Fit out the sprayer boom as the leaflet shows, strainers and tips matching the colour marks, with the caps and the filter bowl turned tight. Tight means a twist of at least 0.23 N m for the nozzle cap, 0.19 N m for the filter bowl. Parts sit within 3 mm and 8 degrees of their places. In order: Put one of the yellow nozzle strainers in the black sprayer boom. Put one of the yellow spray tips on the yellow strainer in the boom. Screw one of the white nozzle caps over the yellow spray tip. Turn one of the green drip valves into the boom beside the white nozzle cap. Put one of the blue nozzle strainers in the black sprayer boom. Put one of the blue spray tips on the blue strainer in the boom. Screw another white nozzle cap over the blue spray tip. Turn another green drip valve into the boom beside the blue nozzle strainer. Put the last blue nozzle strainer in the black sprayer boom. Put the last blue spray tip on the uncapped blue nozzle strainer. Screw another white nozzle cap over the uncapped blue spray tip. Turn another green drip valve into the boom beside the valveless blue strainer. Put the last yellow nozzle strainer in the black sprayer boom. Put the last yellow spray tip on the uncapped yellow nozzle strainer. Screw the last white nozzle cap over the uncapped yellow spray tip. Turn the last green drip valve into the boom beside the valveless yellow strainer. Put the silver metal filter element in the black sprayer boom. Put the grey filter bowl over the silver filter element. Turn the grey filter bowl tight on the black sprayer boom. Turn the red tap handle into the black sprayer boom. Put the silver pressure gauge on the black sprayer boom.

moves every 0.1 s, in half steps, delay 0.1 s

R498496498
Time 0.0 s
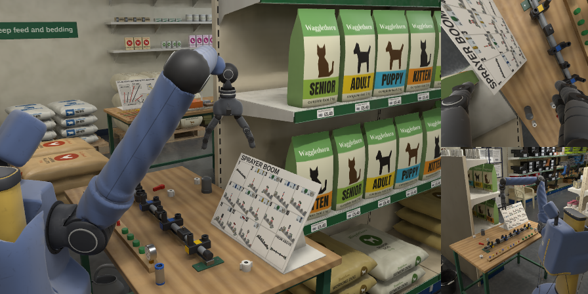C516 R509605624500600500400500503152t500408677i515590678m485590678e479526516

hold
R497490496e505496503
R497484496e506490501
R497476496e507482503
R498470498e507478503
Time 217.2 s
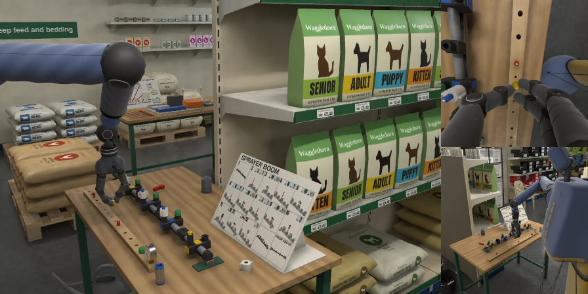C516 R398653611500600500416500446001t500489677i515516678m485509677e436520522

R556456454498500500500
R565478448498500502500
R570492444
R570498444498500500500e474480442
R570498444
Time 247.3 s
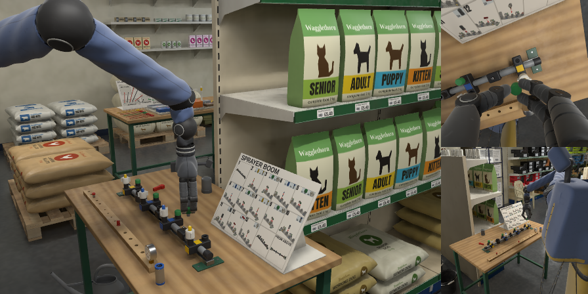C516 R476639557500600500519500402012t500482676i515516678m485516677e416494485

R540502504500466498500e522514528
R536508505500466500500
R529524504500472500500
R521542504500480498500
R511546502500488498500
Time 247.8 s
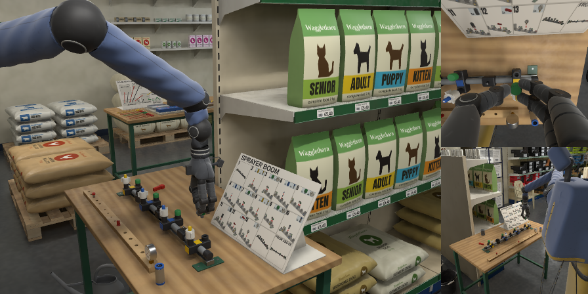C516 R486642558499600500548500412012t500482676i515516678m485516677e421496492

R502544500500494498500
R498536498502498498500e512524518
R496528499502498498500
R496518499
R496510499
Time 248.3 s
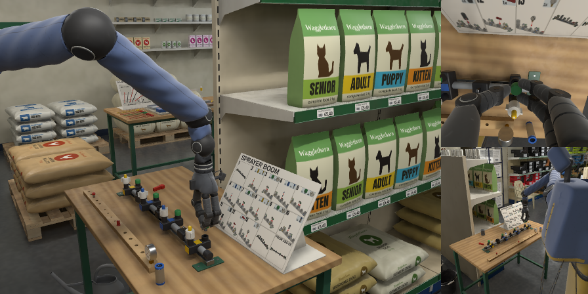C516 R488654558500600500554500416012t500482676i515516678m485516677e424501496

R496504499500500500500
hold
hold
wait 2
R497496496
hold
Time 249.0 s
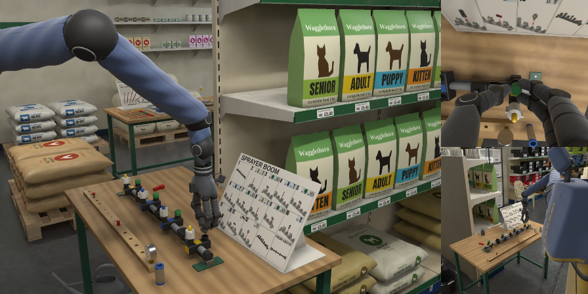C516 R488656558500600500554500416012t500482676i515516678m485516677e425501497

hold
hold
R496500501
R496502501
R494504501
R495506503
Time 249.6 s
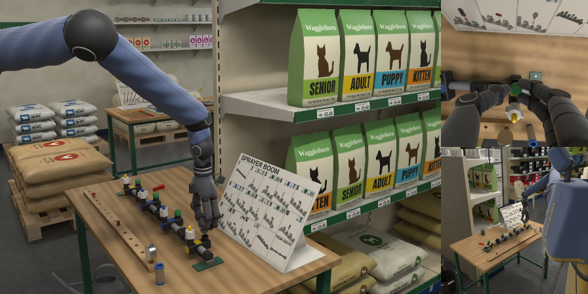C516 R487656558500600500554500416012t500482676i515516678m485516677e425501497

R496508503
R498508500
R498508498
R498508498
R498506498
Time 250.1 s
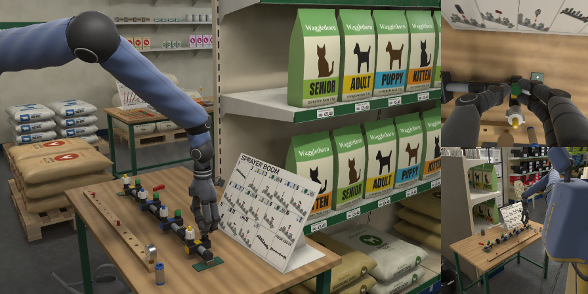C516 R487659558500600500554500416012t500482676i515516677m485516677e425502498

R498506498
Rm500494499
hold
hold
R498504500t500516494i500488496m500490497
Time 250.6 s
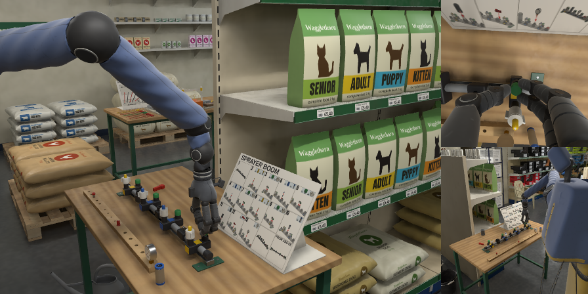C516 R487660558500600500554500416012t500482676i515516677m485516678e426502499

R498506500t500518492i500487495m500488495
R498510500i500486495
R498512500
R496512499
R496512499
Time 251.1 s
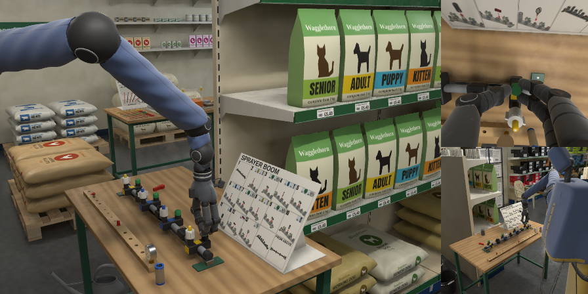C516 R487660558500600500554500416010t500483675i515516677m485516677e426503499

R498514500
R498514500
R496510501
R496512501
hold
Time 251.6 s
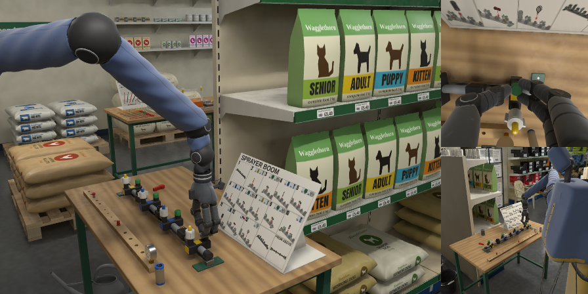C516 R487662558500600500554500416010t500483675i515517677m485516677e426503500

Rt500516494m500486495
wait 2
R496508501
R496504501
R496500501
R496498501e505514505
hold
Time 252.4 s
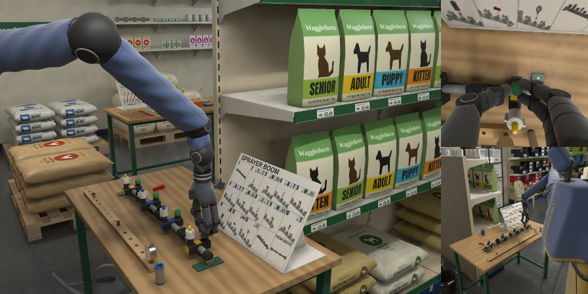C516 R487661558500600500554500416011t500483675i515517678m485516677e426503499

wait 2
Rt500512495i500489496m500489496
Rt500504499i500496499m500496499
Rt500499500i500501500m500501500
Rt500498500i500502500m500502500
Rt500497500i500503500m500503500
Rt500496500i500504500m500504500
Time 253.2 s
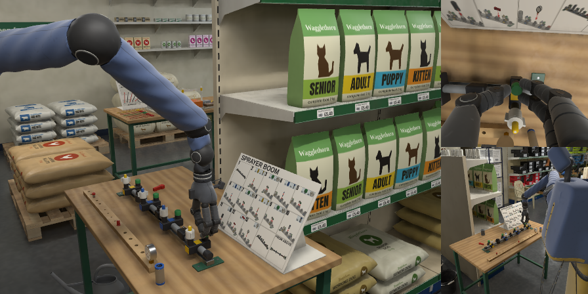C516 R487661558500600500554500416014t500482675i515519678m485518678e426503499

R498498500t500490501i500510500m500510500
Ri500510500m500511500
Ri500506500m500507500
Ri500501500m500502500
hold
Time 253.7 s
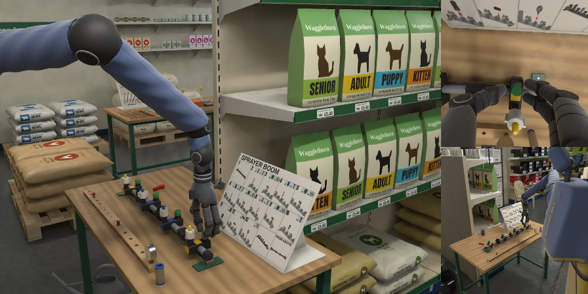C516 R487662558500600500554500416035t500471676i515529678m485529678e426503499

Rt500499500
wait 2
R498488498t500496500i500504500m500504500
R498478498500502500500
R498466498500504500500m500503500
R496454501500506500500
R496438501500508500500t500499500
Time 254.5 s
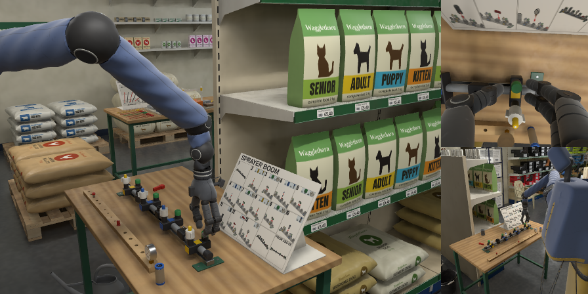C516 R487658558500600500553500415042t500467676i515532678m485532678e425502498

R495430497500512500500e488488482
R489436486500520500500
R481450475500528502500
R475472466500534502500
R472492463500538500500e484500475
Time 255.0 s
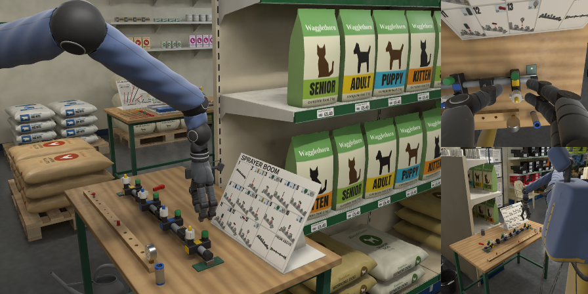C516 R485643556500600500539500408043t500466676i515532678m485532678e419496489

R471500461500538500500
R471500461500538502500
R469500461500536502500
R468500462500536500500e484506473
R468500462500538500500
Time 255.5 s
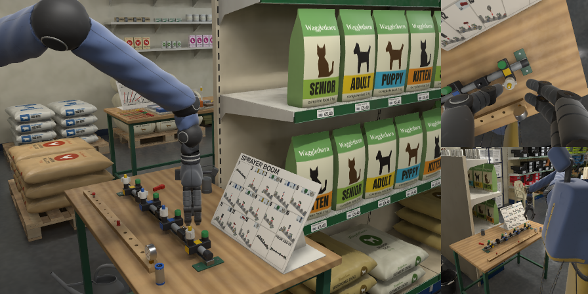C516 R477643544500600500502500400043t500466676i515532678m485532678e412494478

R469502461500538500500
R469504461500536500500
R471502461500536500500e480508473
R469500461500538500500
R469500461500538500500
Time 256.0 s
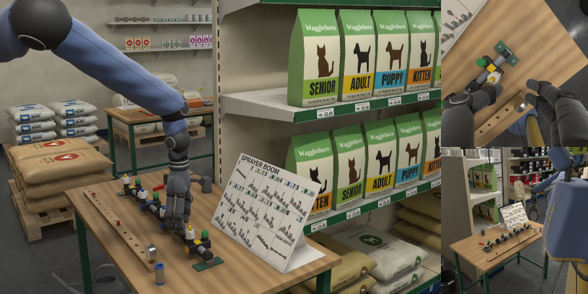C516 R470643535501600500471501404043t500466676i515532678m485532678e406493471

R470498463500536500500e481510475
R470500463498536502500
R470500463500538502500
R472502463500538500500e476512474
R472506465500534500500
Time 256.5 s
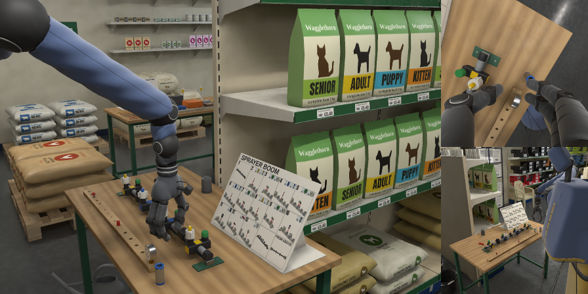C516 R463644525500600500440500420043t500466676i515532678m485532678e398493462

R473512467500532500500
R478522472498530500500
R481534479498526500500e502530491
R490542490500518500500
R495546495500510500500
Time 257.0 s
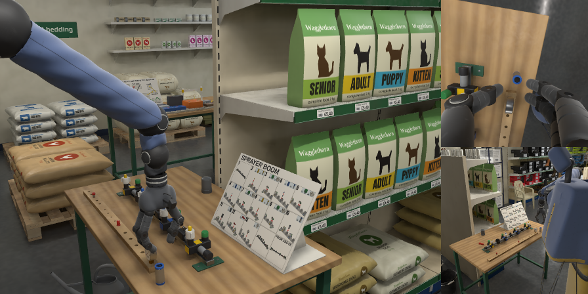C516 R456651516500600500418500442043t500466676i515532678m485532678e393498456

R496542501500504500500
R498530502500502500500
R498518502
R496510503500502498500e509518506
R496504503
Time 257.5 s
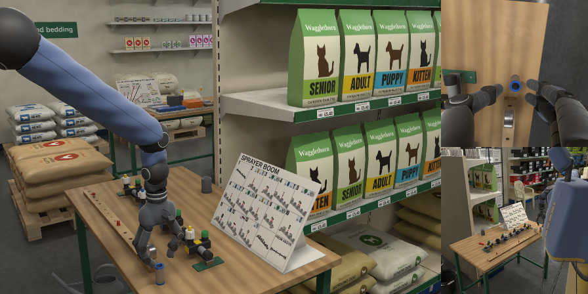C516 R456660515500600500416500446043t500466676i515532678m485532678e396502458

hold
hold
hold
hold
R499498504
R499498506
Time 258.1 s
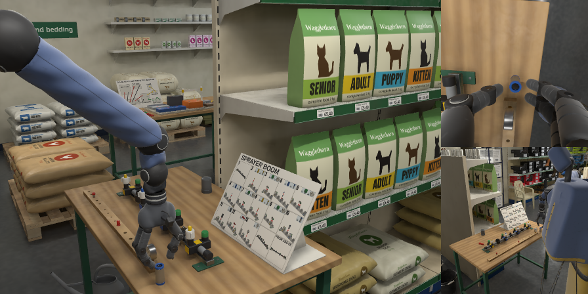C516 R456661516500600500416500446043t500466676i515532678m485532678e395503457

hold
hold
hold
R498502502
R498506502
R496514503
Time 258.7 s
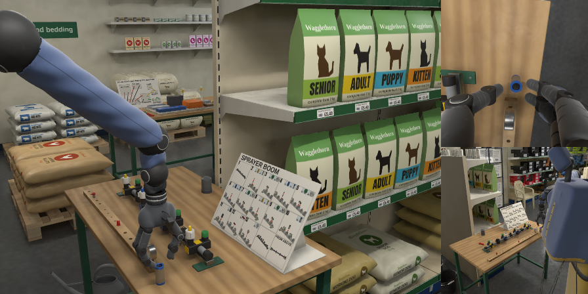C516 R456661516500600500416500446043t500466676i515532678m485532678e396503458

R496520501
R496524501e515522511
R496522501
R496516503
R498510502
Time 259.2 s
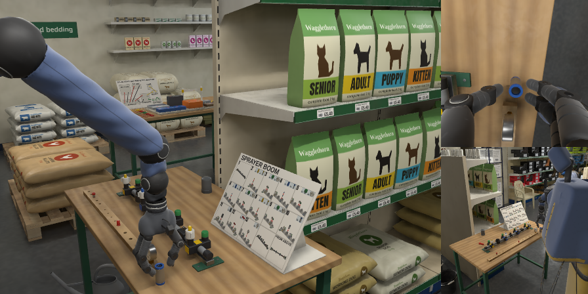C516 R456668516500600500416500446043t500466676i515532678m485532678e398506459

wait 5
R498498500
hold
hold
hold
Rt500505500i500495500m500495500
hold
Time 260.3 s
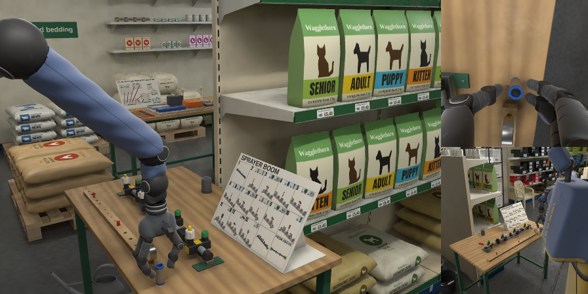C516 R456669516500600500416500446043t500466676i515532678m485532678e398507460

Rt500505500i500495500
Rt500505500i500495500m500495500
Rt500505500i500495500m500495500
Rt500505500i500495500
Rt500505500i500495500m500495500
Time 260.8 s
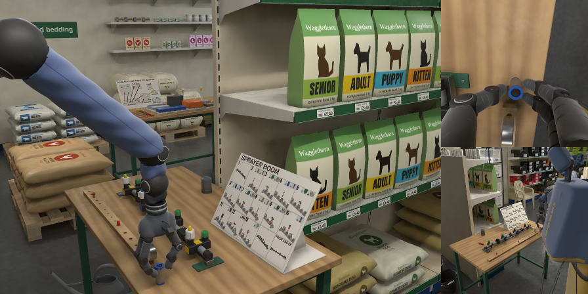C516 R456669516500600500416500446028t500474676i515525678m485525678e398507460

Rt500505500i500495500m500495500
Rt500505500i500495500m500495500
Rt500499500i500495500m500501500
Rt500501500i500499500m500499500
Rt500506498i500497498m500495498
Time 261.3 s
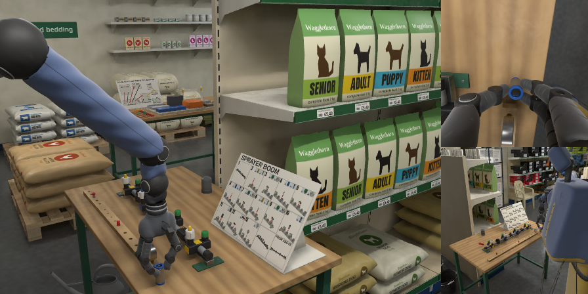C516 R456669516500600500416500446019t500479677i515519679m485521678e398507460

Rt500510497i500495498m500493498
hold
Ri500494498m500493498
R498494502
R496486503
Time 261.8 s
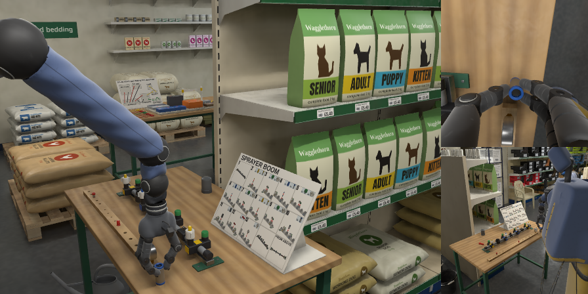C516 R456669516500600500416500446017t500480677i515518678m485521678e398507460

R496476501t500508497
R498466500e498494498
R498456502
R499446504e493484495
R496436503
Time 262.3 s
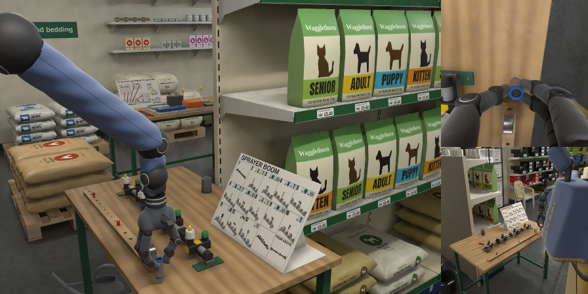C516 R456662516501600500416501446016t500480676i515518678m485521678e396503458

R499424504t500509497i500494498m500491497e484472493
R496414511t500510496i500493498m500490497
R494406522t500511496e487470497
R487416544
R480440572
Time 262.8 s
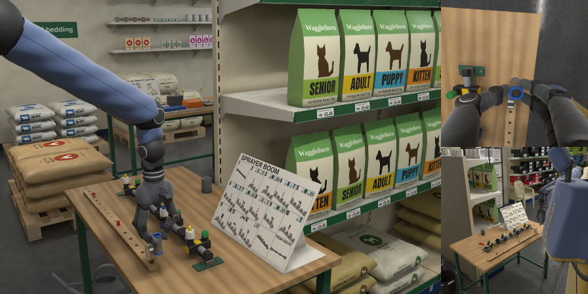C516 R455642518501600500416501446016t500481676i515517678m485520678e389494454

R474466591498500502500e535508531
R472484600
R470494600
R468498601e552524544
R468500601
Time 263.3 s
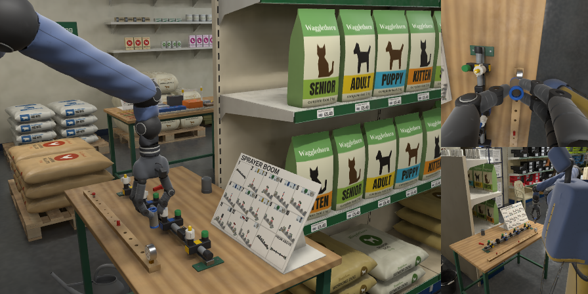C516 R449633540500600500416500446016t500481676i515517678m485520678e396493461

R468498601
R469496598e554528554
R468496601
R470498600
R469500598e553534567
